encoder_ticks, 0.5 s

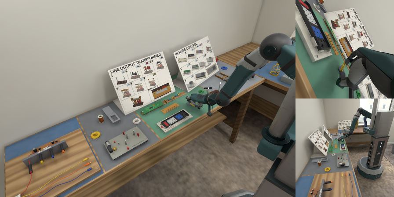R joints -85 57 105 -43 -19, 111 636 29, 24 40 -88, -19 91 37, 18, tips 17 23 107, 17 68 108, 6 44 68. Torso joints 646. Base. Camera -676 152 785, 51 60 -61, 72 -69 -6
1080,2701,3238,1559,1826,18,17,23,107,17,68,108,6,44,68,646,0,0,2048

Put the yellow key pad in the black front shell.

1090,2708,3258,1509,2071,14,17,25,106,18,65,107,6,44,68,646,0,0,2048
